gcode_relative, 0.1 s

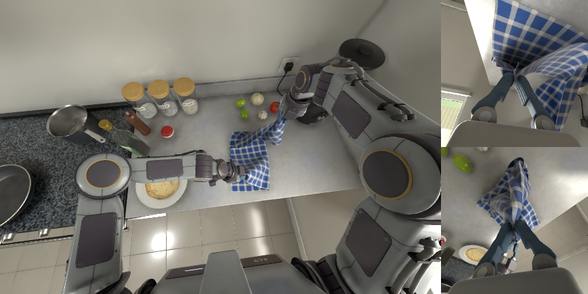R 466 -259 1188, 0 0 -100, -50 -86 0, 2. L 318 -105 1030, 0 -57 -82, 100 0 0, 2. Base. Head -7 69. Camera 216 -7 1632, 36 -4 -93, -12 -99 0

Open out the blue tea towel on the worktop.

T1 G91 G1 X0.0 Y0.0 Z2.3 A0.0 B0.0 C0.0 S4.4
T2 G91 G1 X0.0 Y0.0 Z2.4 A0.0 B0.0 C0.0 S4.5
